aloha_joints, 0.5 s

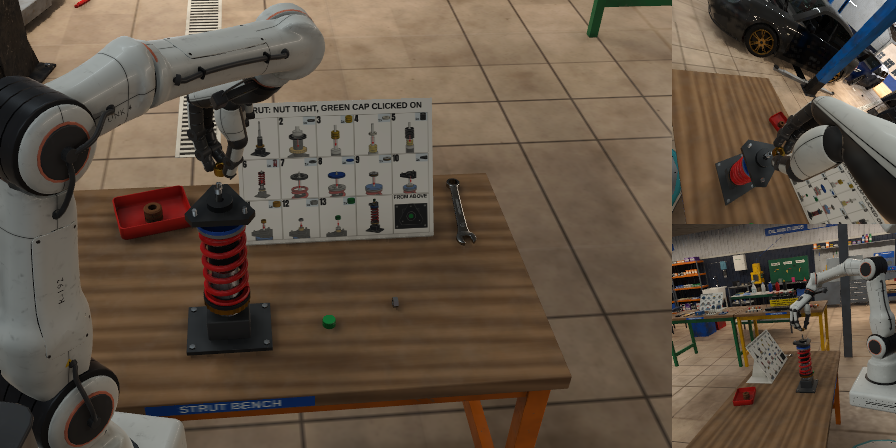R joints 29 2 101 12 90 -118, 526 -96 1093, 0 2 -100, 60 80 1, 13, tips 22 48 177, 34 82 178, 9 81 178, -14 61 80, -31 60 73. Torso joints 465. Base. Camera -550 -407 1861, 77 9 -63, 13 -99 2
[0.501, 0.037, 1.765, 0.218, 1.566, -2.056, 0.09, 0.022, 0.048, 0.177, 0.034, 0.082, 0.178, 0.009, 0.081, 0.178, -0.014, 0.061, 0.080, -0.031, 0.060, 0.073, 0.465, 0.000, 0.000, 0.000]

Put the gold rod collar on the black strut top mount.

[0.483, 0.039, 1.799, 0.236, 1.542, -2.052, 0.00, 0.025, 0.067, 0.171, 0.032, 0.072, 0.175, 0.008, 0.073, 0.174, -0.014, 0.062, 0.079, -0.030, 0.059, 0.073, 0.465, 0.000, 0.000, 0.000]
